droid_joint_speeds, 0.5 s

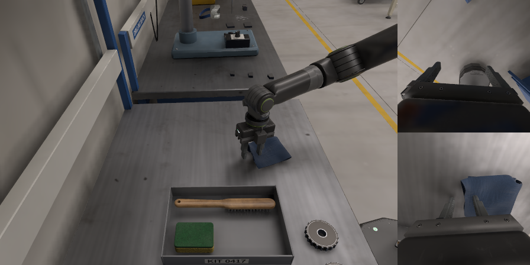R joints 17 48 59 46 -83 98, 472 -599 918, 4 -1 -100, -89 44 -4, 44. L joints 44 9 54 10 -97 5, 641 234 950, 0 0 -100, 0 -100 0, 110. Torso joints 879. Camera 1010 -242 1547, -50 -57 -65, -72 69 -5

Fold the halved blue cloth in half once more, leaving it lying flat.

[-0.03, 0.04, 0.09, 0.03, -0.05, 0.04, 0.63, 0.00, 0.00, 0.01, 0.00, 0.00, 0.00, 0.00, 0.000]
